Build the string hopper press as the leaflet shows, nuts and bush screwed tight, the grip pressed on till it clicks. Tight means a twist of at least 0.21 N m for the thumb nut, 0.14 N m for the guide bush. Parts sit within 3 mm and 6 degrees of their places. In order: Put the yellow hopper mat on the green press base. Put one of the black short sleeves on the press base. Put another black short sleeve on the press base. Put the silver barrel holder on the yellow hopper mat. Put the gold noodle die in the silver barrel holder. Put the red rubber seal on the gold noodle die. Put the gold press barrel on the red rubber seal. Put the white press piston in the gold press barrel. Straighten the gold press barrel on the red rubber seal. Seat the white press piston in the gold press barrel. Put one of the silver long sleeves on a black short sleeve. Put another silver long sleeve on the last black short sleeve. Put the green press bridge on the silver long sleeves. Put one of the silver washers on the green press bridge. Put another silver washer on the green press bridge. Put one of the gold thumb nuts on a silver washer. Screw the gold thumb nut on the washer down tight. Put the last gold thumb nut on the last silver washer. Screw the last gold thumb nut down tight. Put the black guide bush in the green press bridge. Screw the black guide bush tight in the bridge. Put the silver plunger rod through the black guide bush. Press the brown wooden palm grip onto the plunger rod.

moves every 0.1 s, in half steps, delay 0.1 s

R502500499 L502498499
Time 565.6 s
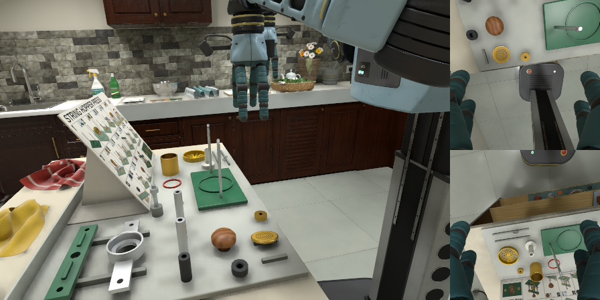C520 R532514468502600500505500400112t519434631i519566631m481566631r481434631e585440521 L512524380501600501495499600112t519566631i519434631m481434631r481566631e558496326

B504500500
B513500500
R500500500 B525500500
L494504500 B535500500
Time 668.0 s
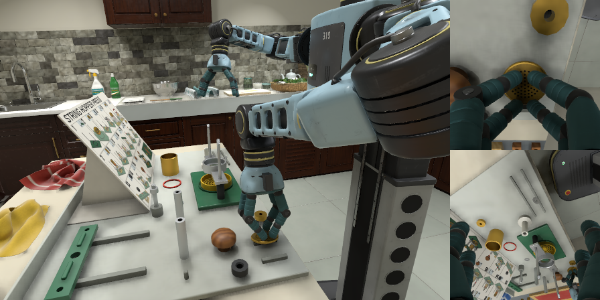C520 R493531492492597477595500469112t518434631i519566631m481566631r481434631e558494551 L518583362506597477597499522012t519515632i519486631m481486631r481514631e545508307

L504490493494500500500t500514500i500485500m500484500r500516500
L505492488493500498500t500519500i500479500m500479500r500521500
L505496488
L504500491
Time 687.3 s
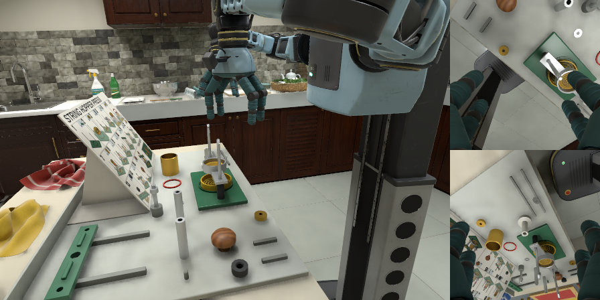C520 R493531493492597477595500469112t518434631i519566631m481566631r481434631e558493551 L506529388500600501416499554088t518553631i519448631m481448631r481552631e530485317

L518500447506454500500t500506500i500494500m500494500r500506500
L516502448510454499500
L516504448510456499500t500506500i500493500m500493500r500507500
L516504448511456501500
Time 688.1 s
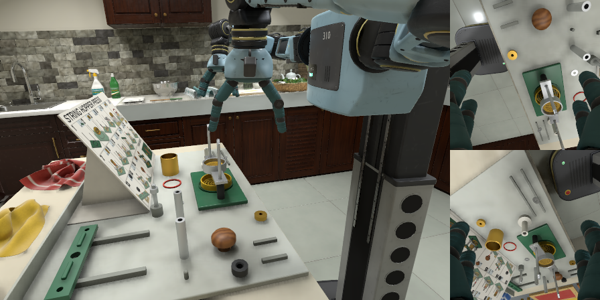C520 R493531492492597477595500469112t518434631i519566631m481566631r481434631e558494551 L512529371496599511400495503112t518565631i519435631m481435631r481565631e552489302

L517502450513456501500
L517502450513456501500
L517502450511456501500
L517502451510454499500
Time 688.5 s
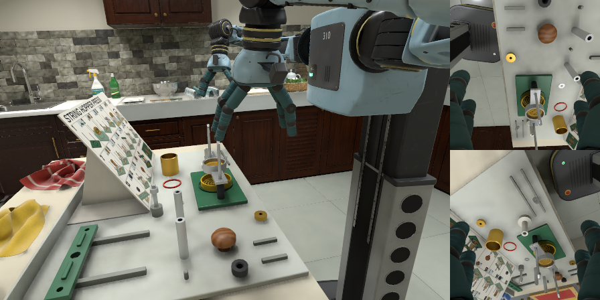C520 R493531492492597477595500470112t518434631i519566631m481566631r481434631e558494551 L514530362492598517403496476112t518566631i519434631m481434631r481566631e566491298

L517504451510456499500
L517504456510460499500
L516504460508464500500
L512502470506472500500
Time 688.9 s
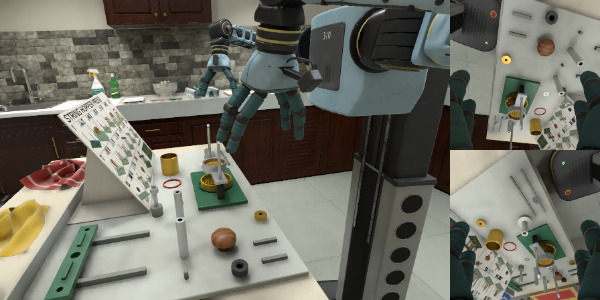C520 R493531492492597477595500469112t518434631i519566631m481566631r481434631e558494551 L517531355487597521412498453112t518566631i519434631m481434631r481566631e579494297

L509502479504480501500
L505500488
hold
hold
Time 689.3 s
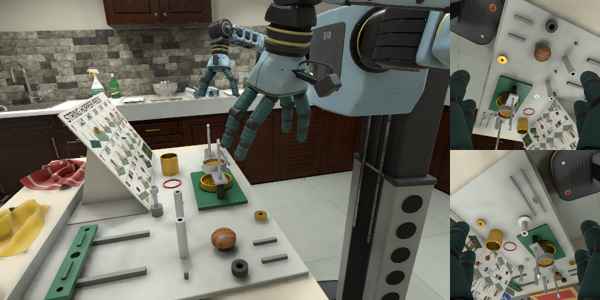C520 R493531492492597477595500469112t518434631i519566631m481566631r481434631e558494551 L518531351484596522418499443112t518566631i519434631m481434631r481566631e587495297

hold
hold
hold
hold
L502500501
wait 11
R490498486502496499500t500502501i500496502m500496502r500504502
R475498472506490500500t500506502i500490503m500490503r500510503
R454496448510482499500t500505500i500495500m500495500r500505500
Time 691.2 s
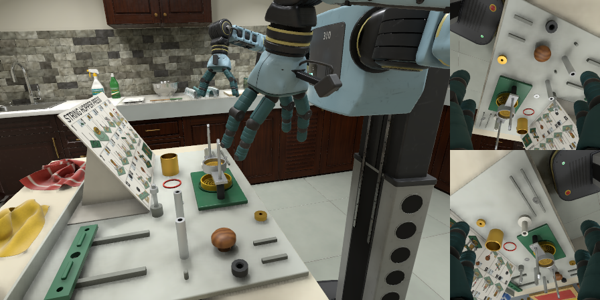C520 R493531492493597478595500470112t518434631i519566631m481566631r481434631e557494551 L518531351484596521418499443112t518566631i519434631m481434631r481566631e587495297

R440494434515476500500t500509499i500492499m500492499r500508499 L502500499
R432492421516474500500t500509499i500493498m500493498r500507498
R431492416518472499500t500510499i500491499m500491499r500508499
R431492411518472499500t500511499i500490499m500490499r500509499
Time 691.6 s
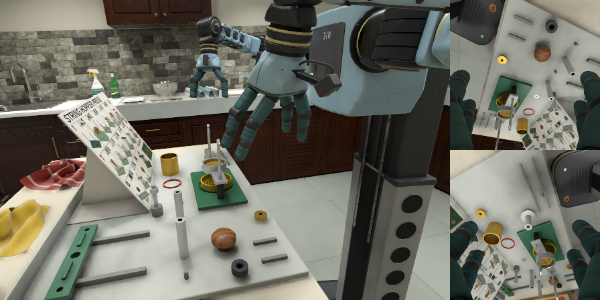C520 R482530481497599485599501484093t518446631i519555631m481555631r481445632e534495541 L518531351484596521418499443112t518566631i519434631m481434631r481566631e587495297

R431492411517472501500t500511496i500489497m500489497r500510498
R429494412517472501500t500511490i500488491m500488491r500511493
R429496412517472501500t500508490i500485485m500485485r500513487e412480394
R439504409515472502500t500509492i500489491m500489491r500513490
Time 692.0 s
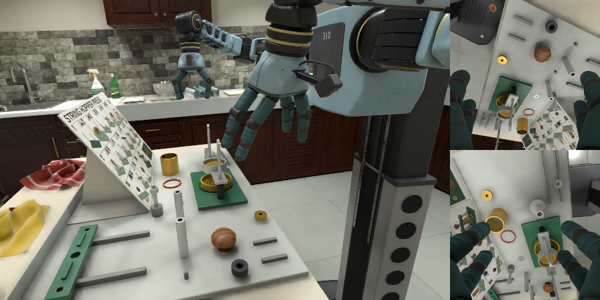C520 R472529468499600494600501499069t518458627i519543629m481543629r481456630e520495529 L518531351484596521418499443112t518566631i519434631m481434631r481566631e587495298

R451512408513476503500t500503500i500495500m500495500r500506499
R467524405509482502500t500504495i500497495m500497495r500503494
R481532402503486503500t500504494i500497494m500497494r500503494
R493540400501490504500i500498494m500498494r500502494
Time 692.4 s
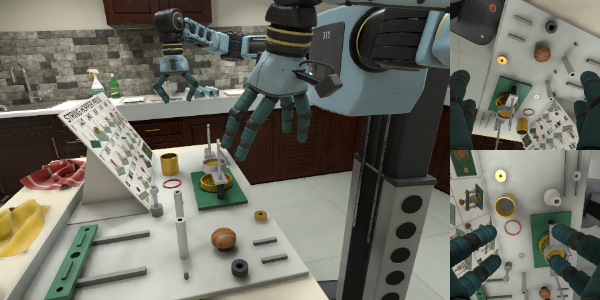C520 R462531450501600502599499514050t518466619i519533619m481532619r481467620e507493508 L518531351484596521418499443112t518566631i519434631m481434631r481566631e587495298

R499544401499490502500t501504495i500496495m500496495r500504494
R501550406499492502500t501502499i500498499m500498499r500502499
R501556415499492502500t500505499i500493498m500493498r500507498
R501570437t500501499i500498499m500499499r500502499
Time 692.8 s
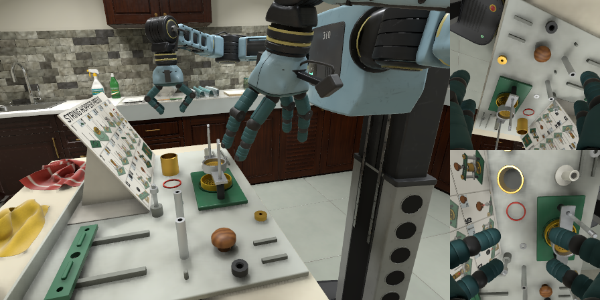C520 R461538435500600503598499519042t519471613i519529614m481529614r481470614e504494498 L518531351484596521418499443112t518566631i519434631m481434631r481566631e587495298

R502584462t500503498i500495498m500495498r500505498
R502598485t500498500i500503500m500502500r500498500
R503602497t500499500i500502499m500502499r500499499
R503598503r500498499
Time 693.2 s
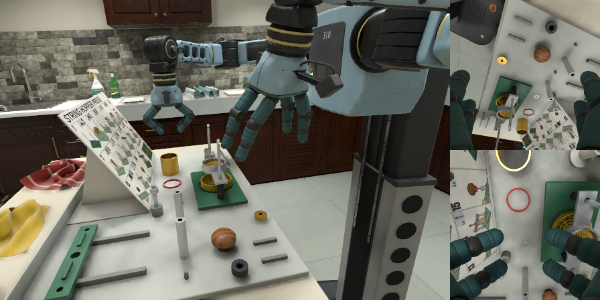C520 R461551426499600503598500521036t518473612i519526613m481526613r481474613e503500491 L518531351484596522418499443112t518566631i519434631m481434631r481566631e587495298

R503588503
R503568503
R502548501
R502526501
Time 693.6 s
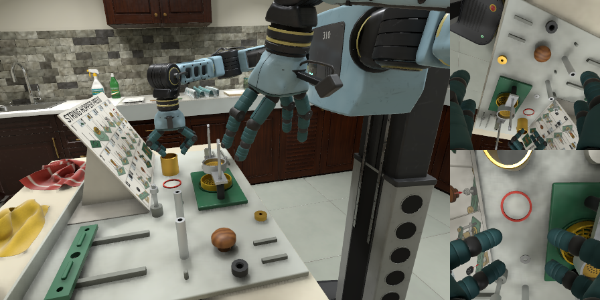C520 R461568426499600503598500521040t518472613i519528612m481528612r481472612e504508491 L518531351484596522418499443112t518566631i519434631m481434631r481566631e587495298

hold
hold
hold
hold
hold
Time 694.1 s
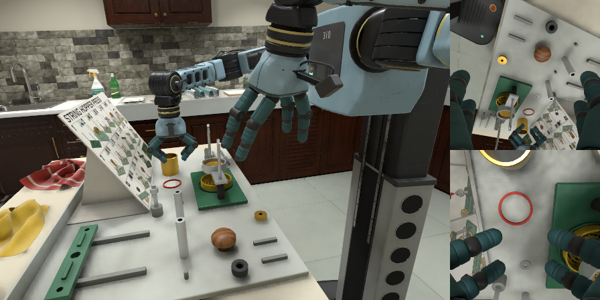C520 R461570426499600502598501521040t518472613i519528612m481528612r481472612e504508491 L518531351484596522418499443112t518566631i519434631m481434631r481566631e587495298

R501498504
hold
hold
R501500504
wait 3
R505508503t500502498i500498498m500498498r500502498
R507520502t500502499i500497499m500497499r500503499
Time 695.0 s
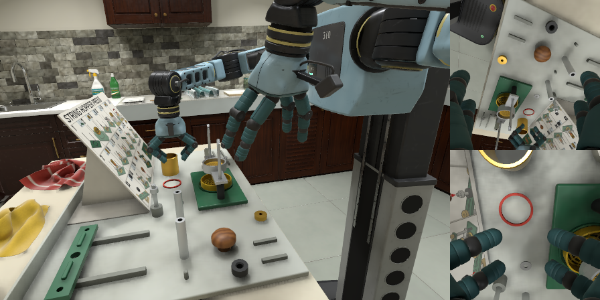C520 R461570427499600502598501521040t518472613i519528612m481528612r481472612e504508491 L518531351484596522418499443112t518566631i519434631m481434631r481566631e587495298

R511538503t500502498i500498498m500498498r500502498
R514554504t500508498i500492498m500492498r500508498
R514564504t500509498i500491498m500491498r500509498
R512566505t500509499i500491499m500491499r500509499
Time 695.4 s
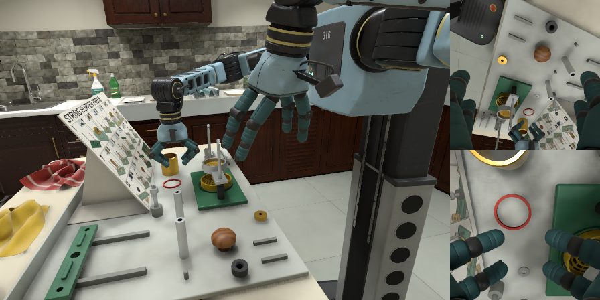C520 R463577427499600502598501521029t518478610i519523610m481523610r481477610e505512491 L518531351484596522418499443112t518566631i519434631m481434631r481566631e587495298

R509562504t500502498i500496498m500496498r500504498
R505554505t500502500i500497500m500497500r500503500
R503540503t500502499i500497498m500497498r500503498
R502528501t500500501i500500501m500500501r500500501
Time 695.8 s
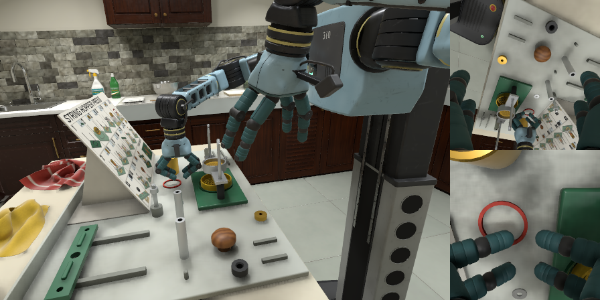C520 R464587427499600502598500521017t518483609i519516609m481516609r481483609e506516490 L518531351484596522418499443112t518566631i519434631m481434631r481566631e587495298

R502516501t500502499i500497499m500497499r500504499
Rt500500501i500500501m500500501r500500501
hold
hold
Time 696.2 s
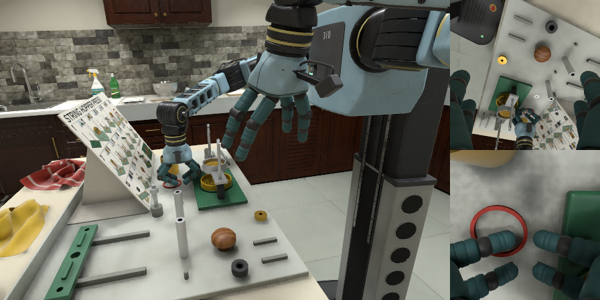C520 R464590427499600502598500521014t518485609i519515608m481515608r481486609e506517489 L518531351484596522418499443112t518566631i519434631m481434631r481566631e587495298

R502502501r500499500
R505504503
R505504503t500500499
R503502503
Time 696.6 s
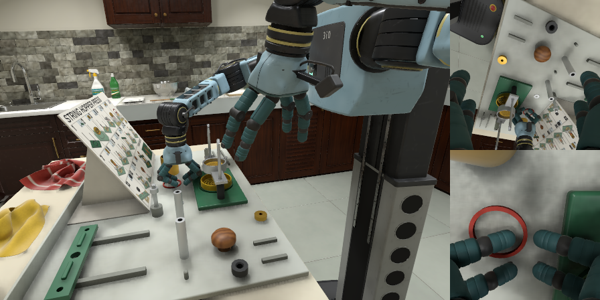C520 R464591427499600502598501521015t518484610i519515609m481515609r481484609e506517489 L518531351484596522418499443112t518566631i519434631m481434631r481566631e587495298

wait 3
R502500501
hold
R502502501
hold
R502502501
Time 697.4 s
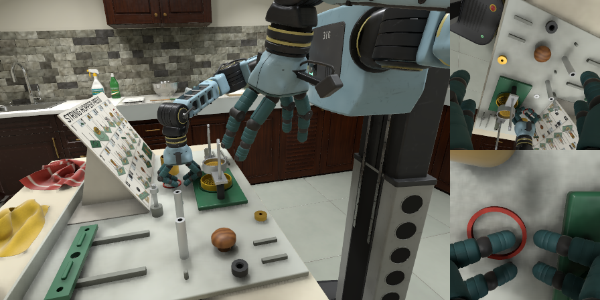C520 R464591427499600502598501521015t518484609i519515609m481515609r481484609e506518489 L518531351484596522418499443112t518566631i519434631m481434631r481566631e587495298

hold
R501502502
R501502502
hold
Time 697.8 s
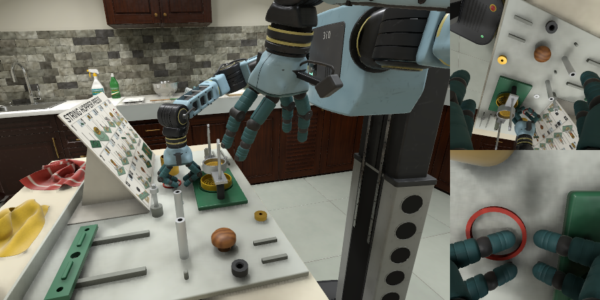C520 R464592427499600502598501521015t518484609i519515609m481515609r481484609e506518489 L518531351484596522418499443112t518566631i519434631m481434631r481566631e587495298

hold
Rt500505500i500495500m500495500r500505500
hold
Ri500495500m500495500r500505500
R503500503t500505500i500495500m500495500r500505500
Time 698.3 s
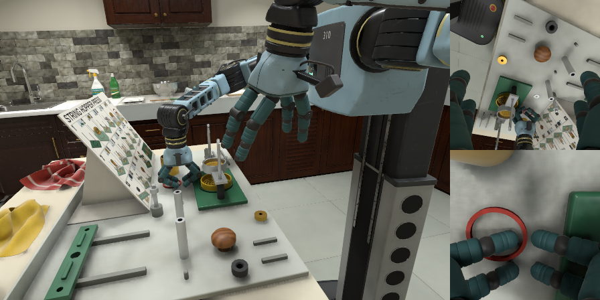C520 R464592427499600502598501521008t518488609i519512609m481512609r481487609e506518489 L518531351484596522418499443112t518566631i519434631m481434631r481566631e587495298

Rt500505500i500495500m500495500r500505500
Rt500505500i500495500m500495500r500505500
R502500501t500501500i500499500m500499500r500501500
Rt500502499i500497498m500497498r500503498
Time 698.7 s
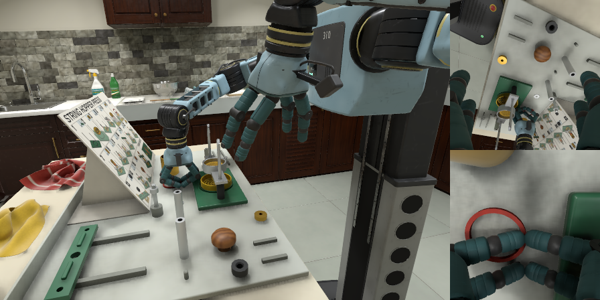C520 R464592427499600502598501521000t518493609i519507609m481507609r481493609e506518489 L518531351484596522418499443112t518566631i519434631m481434631r481566631e587495298

R502502501t500502498i500496497m500496497r500504497
hold
R501502502
R501502502
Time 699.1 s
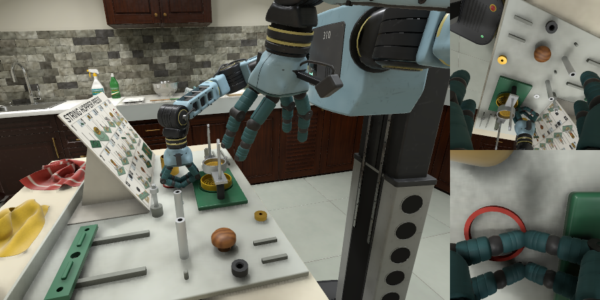C520 R464592427499600502598501521000t518494608i519505608m481506609r481494609e506518489 L518531351484596522418499443112t518566631i519434631m481434631r481566631e587495298

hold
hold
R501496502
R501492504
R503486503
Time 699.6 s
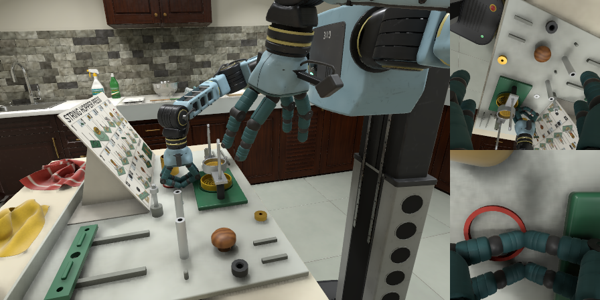C520 R464592427499600502598501521000t518494608i519505608m481506609r481494609e506518489 L518531351484596522418499443112t518566631i519434631m481434631r481566631e587495298

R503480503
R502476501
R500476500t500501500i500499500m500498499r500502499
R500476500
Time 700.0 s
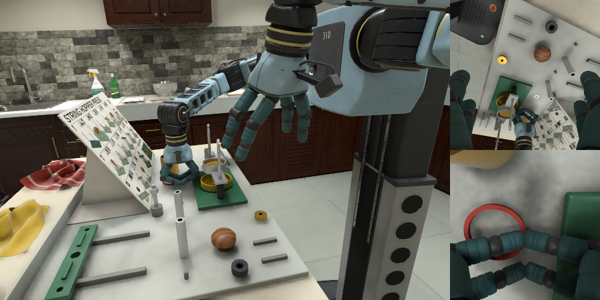C520 R464590427499600502598501521000t518494608i519505608m481506609r481494609e506517490 L518531351484596522418499443112t518566631i519434631m481434631r481566631e587495298

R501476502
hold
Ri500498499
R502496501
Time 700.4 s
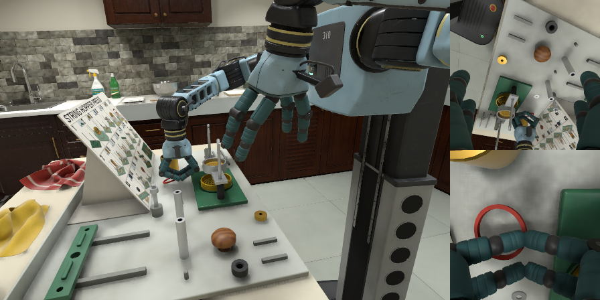C520 R464586427499600502598501521000t518494609i519505608m481506609r481493609e505515491 L518531351484596522418499443112t518566631i519434631m481434631r481566631e587495298

hold
hold
hold
R499490502
R497482503
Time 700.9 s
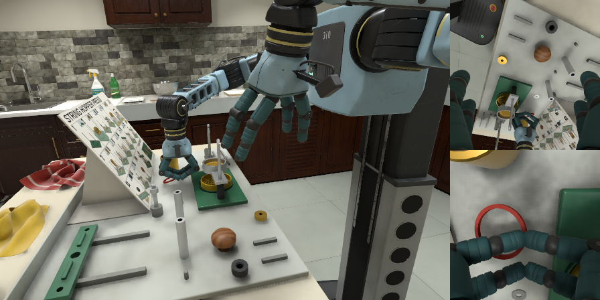C520 R464586427499600502598501521000t518494609i519505608m481506609r481493609e505515490 L518531351484596522418499443112t518566631i519434631m481434631r481566631e587495298

R492468502
R492458500
R491452498
R491452498
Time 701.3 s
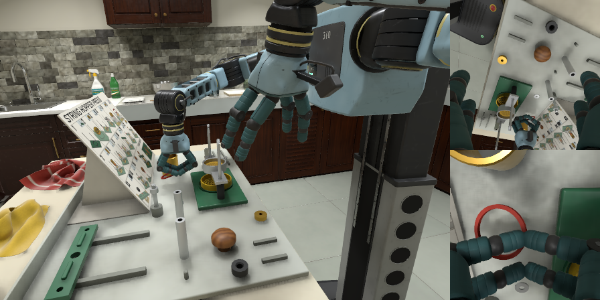C520 R463582427499600502598501521000t518494609i519505608m481506609r481493609e505513491 L518531351484596522418499443112t518566631i519434631m481434631r481566631e587495298

R495450495
R498450492
R502450491
R506452490
